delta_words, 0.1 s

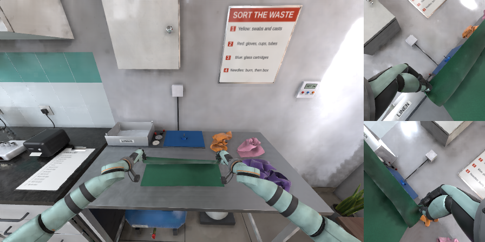R 195 498 459, -12 84 52, -18 -54 82, 0, tips 11 39 102, 18 45 105, 3 45 104. L -202 499 469, 15 84 52, -23 54 -81, 0, tips 12 -40 105, 18 -38 104, 4 -39 106. Base. Head 2 27. Camera 600, 0 50 87, 100 0 0

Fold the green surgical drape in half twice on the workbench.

R down 4 near 12 tipaway 2t504521489i499484491m501492496 L left 1 down 4 near 13 tipaway 2 tipright 1t505469484i498518490m501511493
